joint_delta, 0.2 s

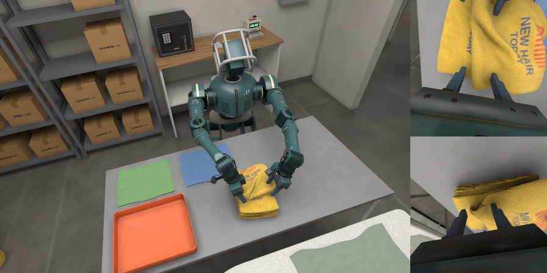R joints 95 4 -85 25 -76 83 -70, 667 -69 895, 11 34 -93, -99 0 -12, 54. L joints 91 0 -67 19 -91 94 -70, 642 68 885, -4 -34 -94, -100 0 4, 56. Torso joints 255. Base. Camera 1255 -204 1818, -74 0 -68, 8 99 -9

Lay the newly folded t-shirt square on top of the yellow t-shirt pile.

R499498500497500498498500 L502493500485499499492501 B500500500
